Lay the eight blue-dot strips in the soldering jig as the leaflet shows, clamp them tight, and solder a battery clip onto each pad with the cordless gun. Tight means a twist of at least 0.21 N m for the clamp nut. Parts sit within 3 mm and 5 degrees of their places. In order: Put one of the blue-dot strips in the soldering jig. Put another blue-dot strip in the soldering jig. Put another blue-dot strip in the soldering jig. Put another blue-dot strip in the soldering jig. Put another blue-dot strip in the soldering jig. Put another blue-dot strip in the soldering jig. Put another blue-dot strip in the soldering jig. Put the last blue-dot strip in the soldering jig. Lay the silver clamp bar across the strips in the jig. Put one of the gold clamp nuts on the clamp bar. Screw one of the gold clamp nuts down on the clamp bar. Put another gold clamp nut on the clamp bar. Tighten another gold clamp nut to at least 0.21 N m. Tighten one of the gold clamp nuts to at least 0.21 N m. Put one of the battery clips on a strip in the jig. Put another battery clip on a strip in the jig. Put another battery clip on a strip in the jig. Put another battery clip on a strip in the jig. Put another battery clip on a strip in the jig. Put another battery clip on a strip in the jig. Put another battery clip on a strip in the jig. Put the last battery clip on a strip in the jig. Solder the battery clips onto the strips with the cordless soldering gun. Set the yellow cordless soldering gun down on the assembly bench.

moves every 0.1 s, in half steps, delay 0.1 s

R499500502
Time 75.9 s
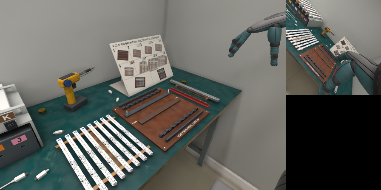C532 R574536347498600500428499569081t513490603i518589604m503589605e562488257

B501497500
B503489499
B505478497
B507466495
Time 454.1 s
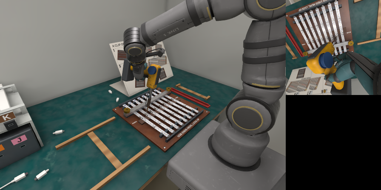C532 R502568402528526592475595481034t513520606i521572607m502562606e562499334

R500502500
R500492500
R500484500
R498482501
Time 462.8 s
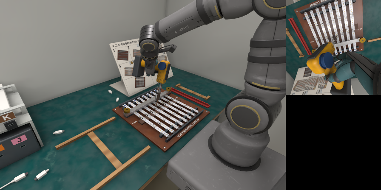C532 R513567413528526592475595481035t513520606i522572607m502562606e566498332

R490500488
R491506490
R494512493
R498510499
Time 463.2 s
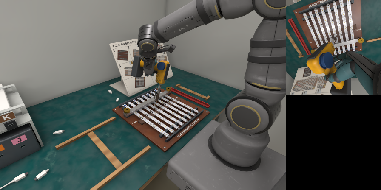C532 R512567411529526592475595481035t513520606i522572607m502562606e566498332

R500506500
R502500501
R503498503
hold
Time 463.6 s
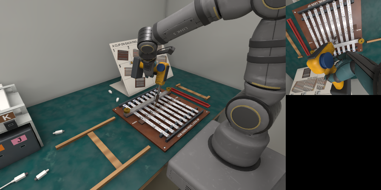C532 R512568411528526592475595481035t513520606i522572607m502562606e566498332

hold
R500494500
R498492499
R498486499
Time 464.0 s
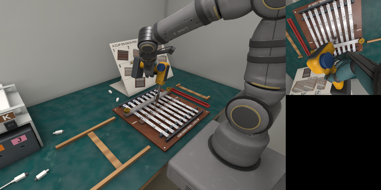C532 R512568412528526592475595481035t513520606i522572607m502562606e566498332

R501484502
R512486513
R526492524
R537496533
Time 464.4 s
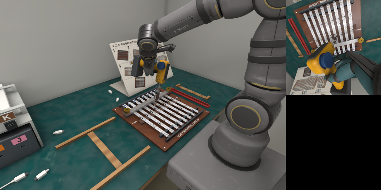C532 R513566413528526592475595481035t513520606i522572607m502562606e567498331

R540498536
R535500533
R526502526
R517502516
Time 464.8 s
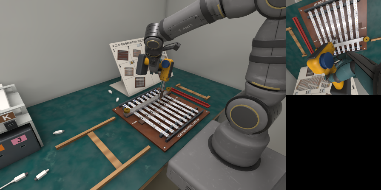C532 R519566418528526592474595481035t513520606i522572607m502562606e568498331

hold
hold
hold
hold
R501504502
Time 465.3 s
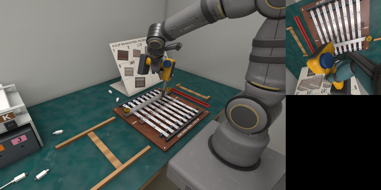C532 R520567419528526592474595481035t513520606i522572607m502562606e568498331

R501508502
R501510502
R500508500
R500506500
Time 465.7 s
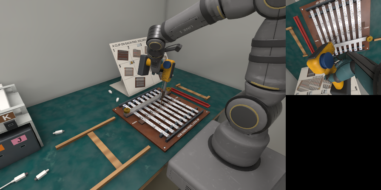C532 R520568419529526592475595481035t513520606i522572607m502562606e568498332

R500500500
R500492500
R500484500
R499482498
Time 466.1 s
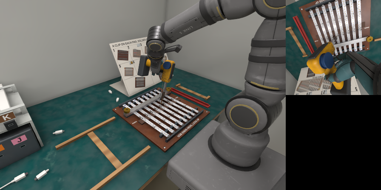C532 R520568419528526592475595481035t513520606i522572607m502562606e568498332

R496486495
R491492492
R488498489
R491506490
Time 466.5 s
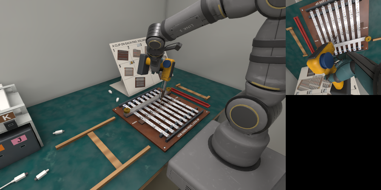C532 R519566418528526592474595481035t513520606i522572607m502562606e568498331

R494512495
hold
R501506502
R502502501
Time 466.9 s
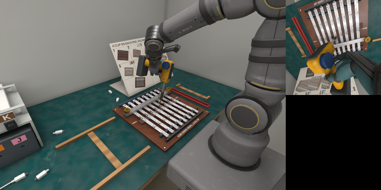C532 R518568417528526592475595481035t513520606i522572607m502562606e567498332

R503500503
hold
hold
R500494500
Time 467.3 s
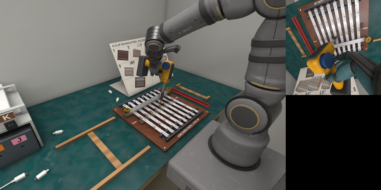C532 R518569417528526592474595481035t513520606i522572607m502562606e567498332

R499490498
R499486498
R501484502
R510486512
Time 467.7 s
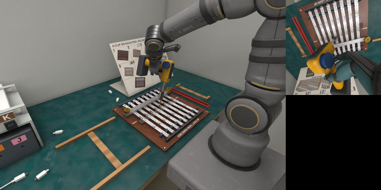C532 R518567417528526592475595481035t513520606i522572607m502562606e568498331

R521490523
R532496532
R536498535
R532502532
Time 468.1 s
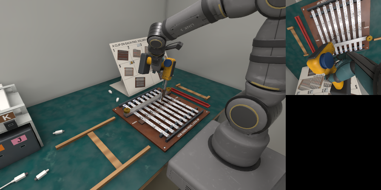C532 R522566421528526592474595481035t513520606i522572607m502562606e568498331

R526502524
R517502516
hold
hold
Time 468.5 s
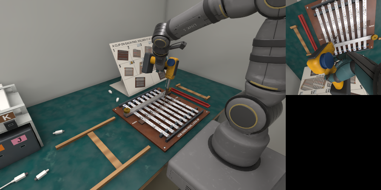C532 R525567424528526592474595481035t513520606i522572607m502562606e569498331

hold
hold
R498504501
R498508501
R498510501
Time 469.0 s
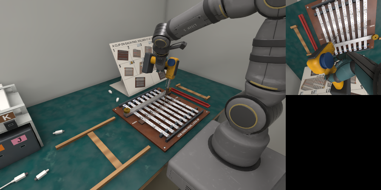C532 R525567424528526592474595481035t513520606i522572607m502562606e568498332

R499508502
hold
hold
R500492500
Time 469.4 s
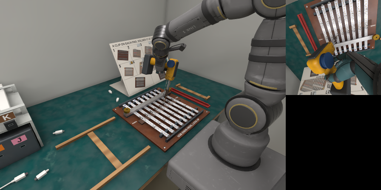C532 R525569424528526592475595481035t513520606i522572607m502562606e568498332

R500486500
R499482498
R496486495
R493492490
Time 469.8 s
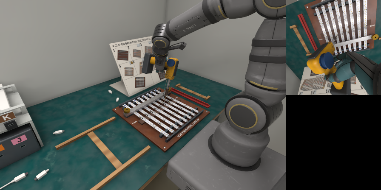C532 R525567424528526592474595481035t513520606i522572607m502562606e569498332

R490498486
R491506490
R494512495
hold
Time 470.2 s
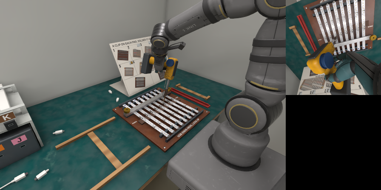C532 R523567422528526592475595481035t513520606i522572607m502562606e568498332

R501506502
R502502501
hold
hold
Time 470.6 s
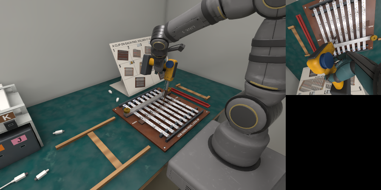C532 R523569422528526592474595481035t513520606i522572607m502562606e568498332

R502496501
R500494500
R498490501
R498486501
R501484502
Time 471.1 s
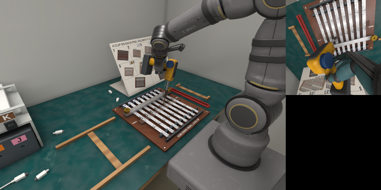C532 R524568422528526592475595481035t513520606i522572607m502562606e568498332

R512486513
R526490524
R536494535
R541498538
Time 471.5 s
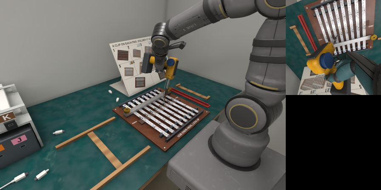C532 R525566424528526592474595481035t513520606i522572607m502562606e569498331

R537502535
R529504527
hold
R509500508
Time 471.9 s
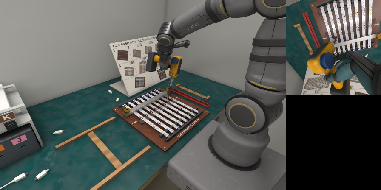C532 R531567429528526592474595481035t513520606i522572607m502562606e569498332

hold
hold
hold
R501502502
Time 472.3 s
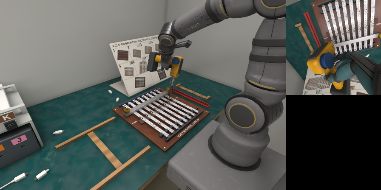C532 R531567430528526592474595481035t513520606i522572607m502562606e569498332

R501506502
R502510501
R502508501
hold
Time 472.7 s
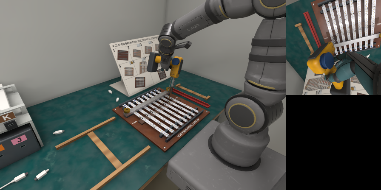C532 R532568430529526592475595481035t513520606i522572607m502562606e569498333

hold
R500492500
R500486500
R498482499
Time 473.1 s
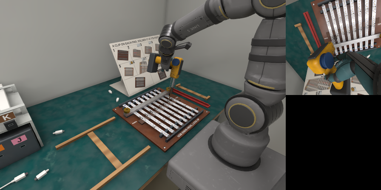C532 R532568430528526592475595481035t513520606i522572607m502562606e569498333

R494486495
R489492493
R488498489
R491506490
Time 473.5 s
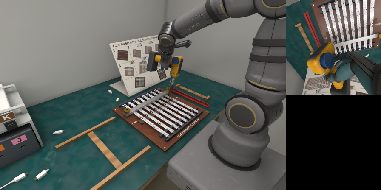C532 R531567429528526592474595481035t513520606i522572607m502562606e569498332

R494512493
R499512498
hold
R503502503
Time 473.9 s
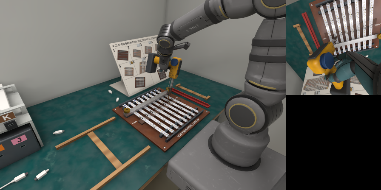C532 R530568428528526592474595481035t513520606i522572607m502562606e569498333

hold
R503498503
hold
R500494500
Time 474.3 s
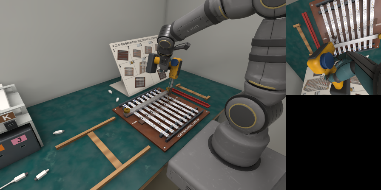C532 R530569429528526592474595481035t513520606i522572607m502562606e569498333

R498490499
R498486499
R501484502
R512488511
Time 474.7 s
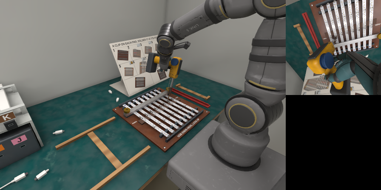C532 R530567428528526592475595481035t513520606i522572607m502562606e569498332

R525492522
R536496529
R539498532
R534500530
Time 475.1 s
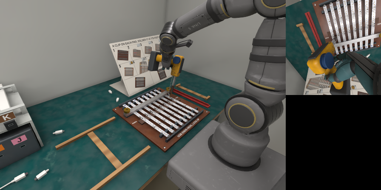C532 R534566432528526592474595481035t513520606i522572607m502562606e569498333

R528502525
hold
R509500508
hold
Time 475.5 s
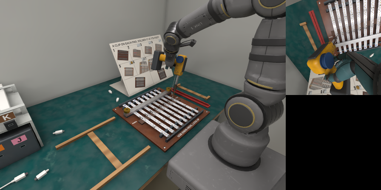C532 R538567435528526592474595481035t513520606i522572607m502562606e570498333

hold
hold
R501502502
R499508502
R499510502
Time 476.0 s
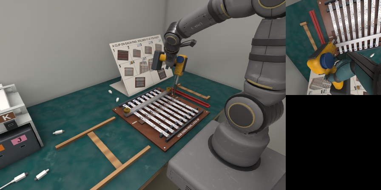C532 R538567435528526592474595481035t513520606i522572607m502562606e569498334

R498510501
hold
R500500500
R500492500
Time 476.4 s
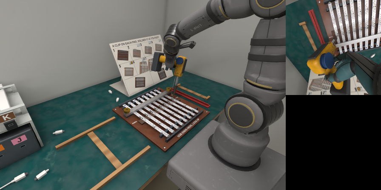C532 R538569435528526592474595481035t513520606i522572607m502562606e569498334

R501486502
R498484499
R495486497
R489492493
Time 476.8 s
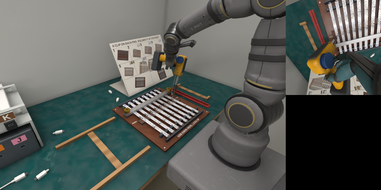C532 R537567435528526592474595481035t513520606i522572607m502562606e569498334

R487498491
R489506491
R492510494
R497510497
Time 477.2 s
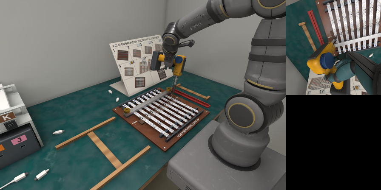C532 R536568434529526592474595481035t513520606i522572607m502562606e569498334

R500506500
R502502501
R503500503
hold
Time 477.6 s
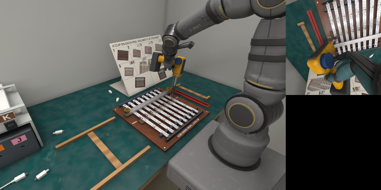C532 R536569434528526592474595481035t513520606i522572607m502562606e569498334

hold
R500494500
R498490499
R499486498
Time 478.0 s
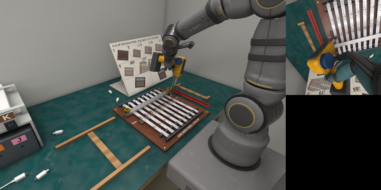C532 R536568434528526592474595481035t513520606i522572607m502562606e569498334

R500482500
R503476503
R504470505
R504468507
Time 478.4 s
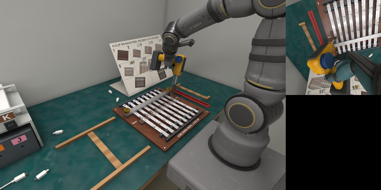C532 R536566434528526592475595481035t513520606i522572607m502562606e569498333

R504468507
R504476505
hold
hold
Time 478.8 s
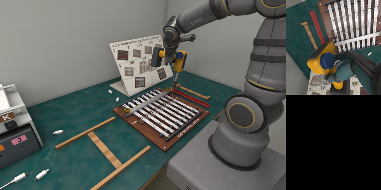C532 R536562435528526592474595481035t513520606i522572607m502562606e570498332

hold
hold
R497494497502498499500
R491488492503498497500
R483480484504494493500
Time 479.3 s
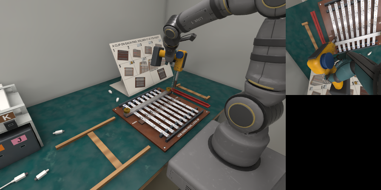C532 R536561435528526593475595481035t513520606i522572607m502562606e570498332

R475476480505490490500
R468476478506486486500
R462478476508484483500
R448480472509482481500
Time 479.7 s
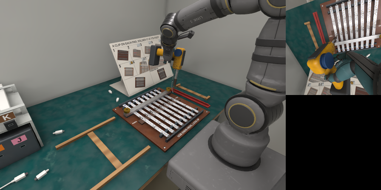C532 R532558431524521595483597483035t513520606i522572607m502562606e571497330

R436482467510478476500
R425484464511474474500
R420488463512472469500
R416494464513470467500
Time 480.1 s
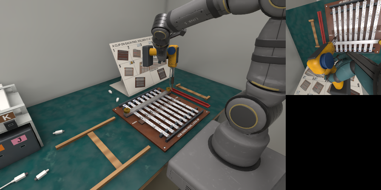C532 R521556426514514598499599486035t513520606i522572607m502562606e569498330

R414498465513470467500
R411506466513468467500
R411512466513468467500
R409518469515468466500
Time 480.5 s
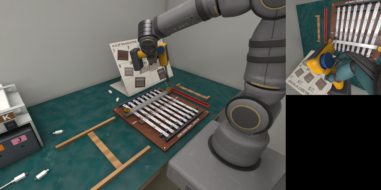C532 R507556420500506600519598494035t513520606i521572607m502562606e564498334

R409522469514466464500
R407524469514466464500
R410524470513466465500
R410524470513468467500
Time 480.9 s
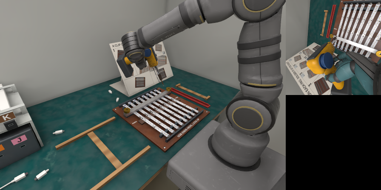C532 R492560415483500599537593506035t513520606i521572607m502562606e557501338

R410524472513468467500e447526532
R410524472515468466500
R410522472514466464500
R410522470514466464500
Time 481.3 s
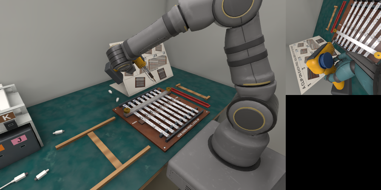C532 R478564411466498594552583520035t513520606i521572607m502562606e548505343

R410522470513466465500
R407522469513468465500
R410522470513468465500
R409522473513468467500
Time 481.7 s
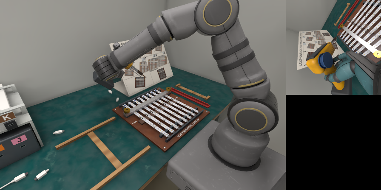C532 R464568406450500587562570535034t513520606i521572607m502562606e540511345

R410522472515466466500
R409522473515466466500
R408522471514466464500
R409520473513468465500
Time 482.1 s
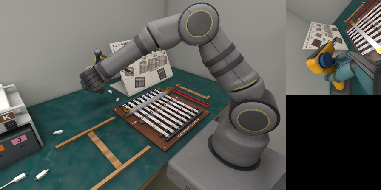C532 R449572401436505577566555551034t513520606i521572607m502562606e532517346

R409520473513468465500
R412522476513468465500
R413524482514466464500
R420528490514466464500
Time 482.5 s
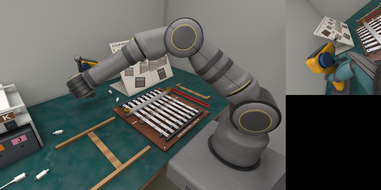C532 R435577397426513566565538565034t514520606i521572607m502562605e524525345

R427530501513468467500
R438530510512470469500
R449530517510472472500
R459528523511474474500
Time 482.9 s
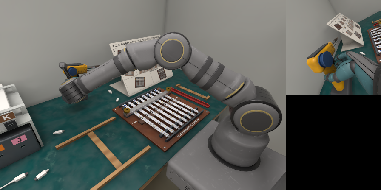C532 R424582397419523555559523578034t514520606i521572607m502561605e520532345

R466526525510478476500
R474522524509482481500
R480518523506484484500
R485514519505488488500
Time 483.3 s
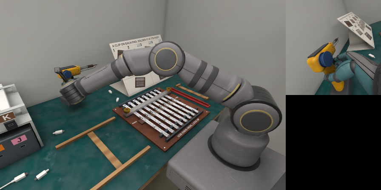C532 R420586400417530548553513584034t515520606i520572607m502561605e518536347

R490508515503490491500
R495506510
hold
hold
